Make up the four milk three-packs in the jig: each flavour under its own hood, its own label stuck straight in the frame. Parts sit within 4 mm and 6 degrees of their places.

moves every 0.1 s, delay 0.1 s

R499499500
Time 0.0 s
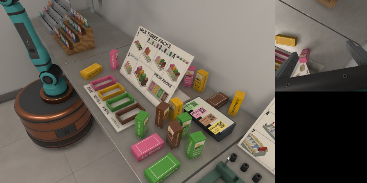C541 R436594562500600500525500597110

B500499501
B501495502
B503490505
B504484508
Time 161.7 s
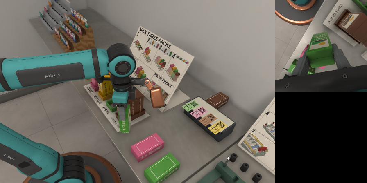C541 R484635382501600500511500599048

R466499513500478500500
R468500524500479500500
R470501532501480501500
R473501538501482501500
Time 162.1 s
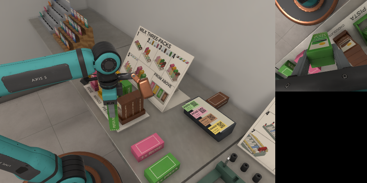C541 R472635387501600499485501599048

R474502540501482501500
R475502541501483500500
R475502541501483500500
R475501542501483501500
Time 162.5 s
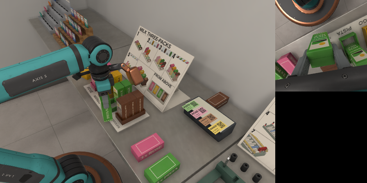C541 R464636400501600499465501594048

R480501543501484501500
R488502543501485501500
R500502539501489501500
R511502534
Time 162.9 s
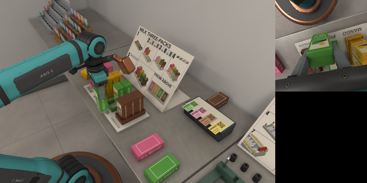C541 R457637414501600500448501585048

R518501527500497500500
R519501521500499500500
R517500515
R514500512
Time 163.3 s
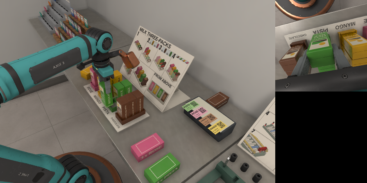C541 R463638423500600500444500583048

R509499507
R505499504
hold
hold
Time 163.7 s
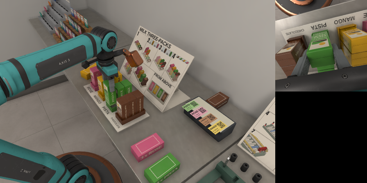C541 R466638425500600500444500583048

hold
R500499500
R501501501
R503502501
R504503502
R503504501
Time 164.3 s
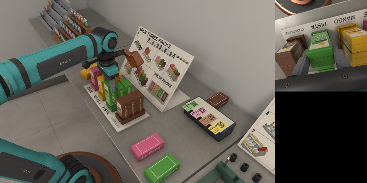C541 R467639426500600500444500583048

R502505501
R501505501
R501505501
R501505500
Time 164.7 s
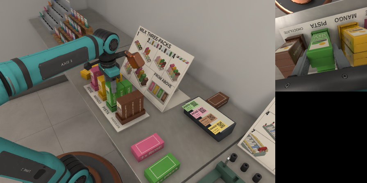C541 R468640426500600500444500583048

R500506500
R500507500
R500507500
R500507500
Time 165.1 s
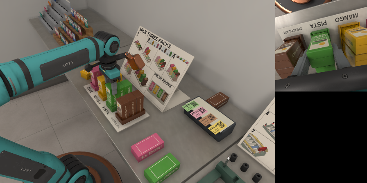C541 R468643426500600500444500583048

R499506499
R499505499
R499505499
R500506500
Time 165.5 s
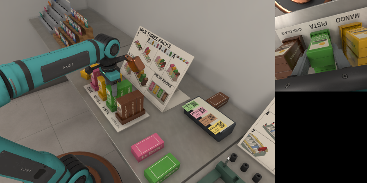C541 R468645426501600500444500583048

hold
R500502500
hold
hold
hold
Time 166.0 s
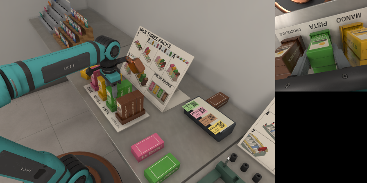C541 R468647426500600500444500583048

R499499500500500500524
hold
hold
hold
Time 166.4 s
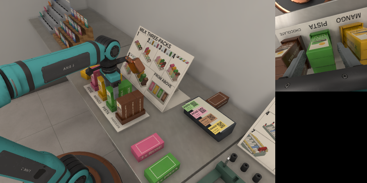C541 R468647426500600500444500583072

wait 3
R500493499
R500484499
R500473500
R500466500
R505464498500504500500
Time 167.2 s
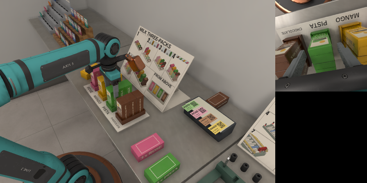C541 R468643426500600500444500583072

R512467494500510500500
R520476492500517500500
R526486490499521500500
R529494490499522501500
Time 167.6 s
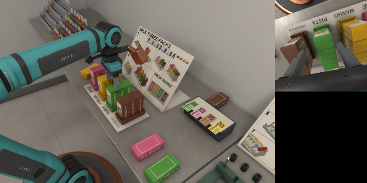C541 R472632425500600501452500588072

R530498489499523501500
R529498488500523501500
R529498488499523500500
R529498488499523500500
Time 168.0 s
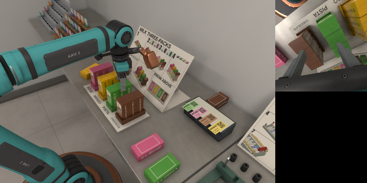C541 R482631421499600500477500597072

R530499488499523500500
R530500488500523500500
R530499488500523500500
R529498489500523500500
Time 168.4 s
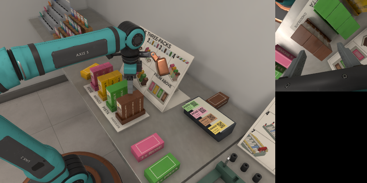C541 R492631418498600500504500600072

R529498489499523500500
R529498489499523500500
R529499489499523500500
R529499489500523500500
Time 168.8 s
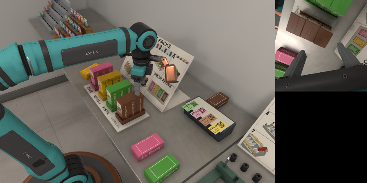C541 R502630414498600501531500595072

R529499489500523500500
R529499489500523500500
R530499490500523500500
R530499490500522500500
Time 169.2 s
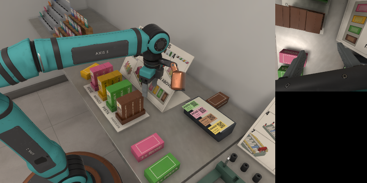C541 R512630411497600502555500583072

R530500491500522500500
R530500491500523500500
R530500492500523500500
R530500493500523500500
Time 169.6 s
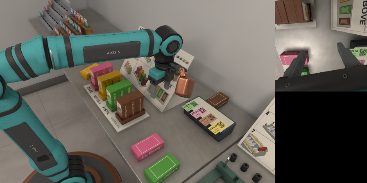C541 R523630408498600503575500566072

R530500494501523500500
R530500496501523500500
R530500497500523500500
R530500499500523500500
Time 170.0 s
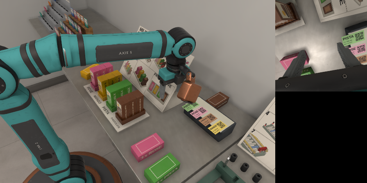C541 R533631405498600504590500543072

R530502500500523500500
R531503502500523500500
R531504504500523500500
R531504506500523500500
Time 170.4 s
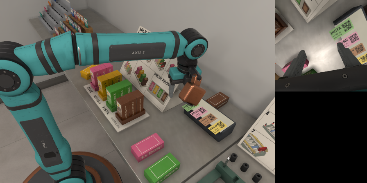C541 R544631405499600505599500517072

R530504507500523499500
R530504509500523499500
R531504511500523499500
R532504514500523500500
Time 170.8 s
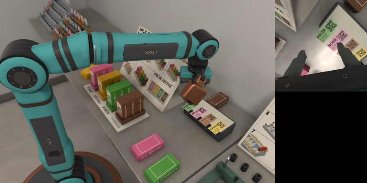C541 R554633408500600504599500490072

R532505516500522500500
R531506517500522500500
R531507516501523500500
R532507516501523500500
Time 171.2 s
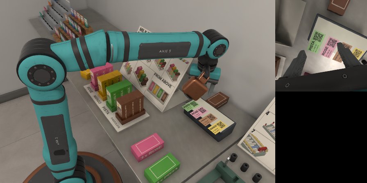C541 R565635413501600504593500464072

R533506516501523499500
R532507517500522499500
R531506517500522499500
R528510517500520500500
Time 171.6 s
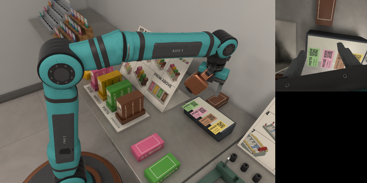C541 R577638418503600504580500440072

R527514516500519500500
R522521515500515500500
R518526513500511500500
R512527511500507499500
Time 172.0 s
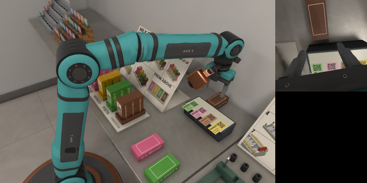C541 R586642424503600503564500423072

R508526508500504499500
R504521506
R503517504501501500500
R502511503
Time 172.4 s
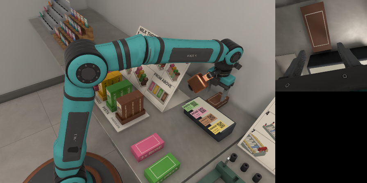C541 R590652427504600502559500419072

R500505501500501500500
hold
hold
hold
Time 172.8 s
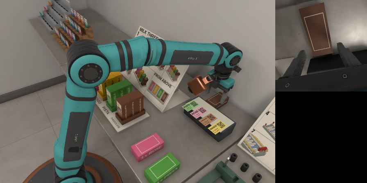C541 R590655428504600503558500419072

hold
R499505500
R498511500
R498518500
R498521500
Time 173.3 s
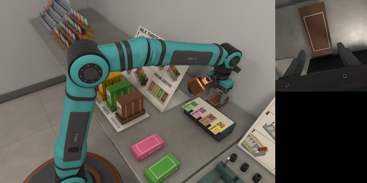C541 R590656428504600503558500419072

R498520500
R498519500
R499515500
R499512500
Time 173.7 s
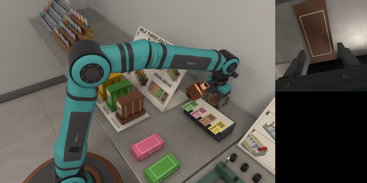C541 R590664428504600503558500419072

R499508500
hold
hold
hold
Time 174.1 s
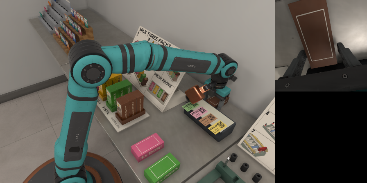C541 R590667428504600503558500419072

R499498500500500500497
hold
R499498500500500500497
hold
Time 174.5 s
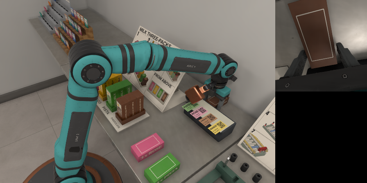C541 R590667428504600503558500419069

R499499500500500500497
hold
R499499500500500500497
hold
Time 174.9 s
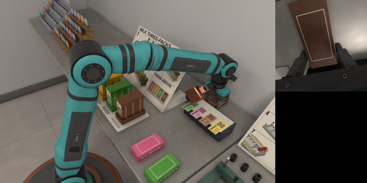C541 R590667428504600503558500419063

R499498500500500500497
hold
R499498500500500500497
R499499500
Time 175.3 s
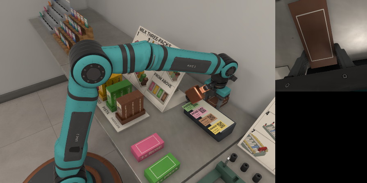C541 R590667428504600503558500419057

R499499500500500500497
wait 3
R499491500
R499482499
R498470499
R498463498
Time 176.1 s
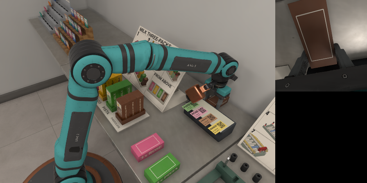C541 R590665428503600503558500419055

R498455498
R497450497500499499500
R490448490500495499500
R481450481500491500500
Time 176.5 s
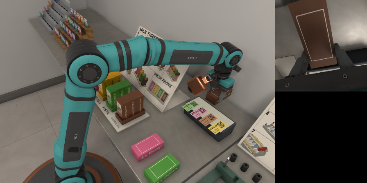C541 R590652427504600503558500419055

R470459470500485500500
R463468463501481500500
R459476460500479500500
R459480460500478500500
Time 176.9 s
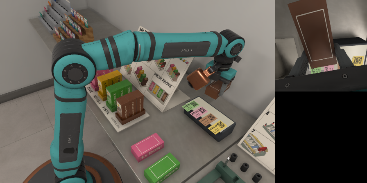C541 R582637419504600504570500428055

R461482464500478500500
R463485470500477500500
R465488476500477500500
R468490480499477500500
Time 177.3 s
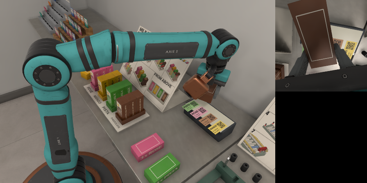C541 R569632406503600505586500449055

R471492484499478500500
R473492487499478500500
R474494490500477500500
R474494492500477500500
